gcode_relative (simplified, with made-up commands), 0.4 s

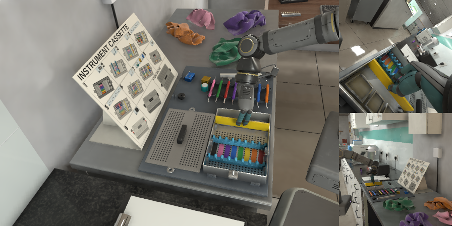R 383 207 60, 8 3 -100, -33 95 0, 0, tips 12 31 104, 18 43 105, 2 43 105. Base. Camera 189 779 642, 48 -57 -67, -82 -56 -11

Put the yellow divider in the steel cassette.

G91 G1 X0.4 Y0.5 Z-7.1 A0.0 B0.0 C0.0 S0.5
